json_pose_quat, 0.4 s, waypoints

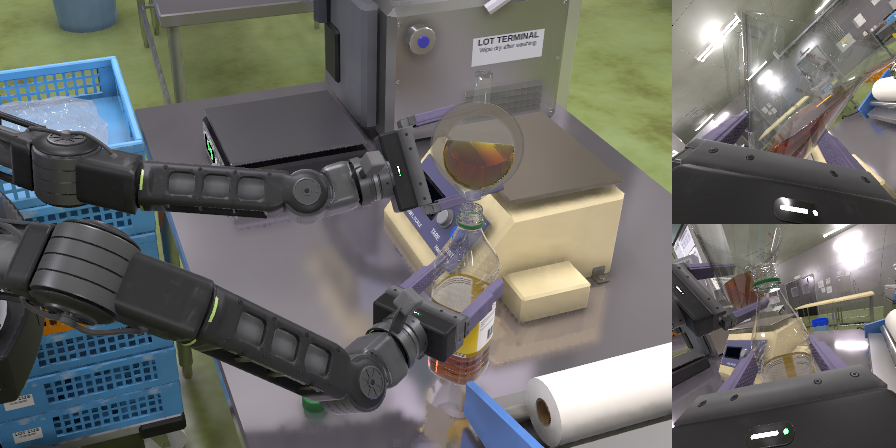R 744 -327 158, 84 55 1, 55 -84 0, 79. L 817 -205 284, 99 -7 15, 8 -57 -82, 107. Camera 270 -1213 895, 26 80 -55, 95 -32 -1
{"right": {"position": [0.744, -0.327, 0.158], "rotation": [0.204, -0.675, -0.202, -0.679], "gripper": 0.079}, "left": {"position": [0.817, -0.205, 0.284], "rotation": [0.330, -0.565, 0.324, -0.683], "gripper": 0.107}}

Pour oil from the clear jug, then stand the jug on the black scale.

{"right": {"position": [0.744, -0.327, 0.157], "rotation": [0.203, -0.676, -0.202, -0.679], "gripper": 0.075}, "left": {"position": [0.817, -0.204, 0.284], "rotation": [0.329, -0.566, 0.323, -0.684], "gripper": 0.097}}
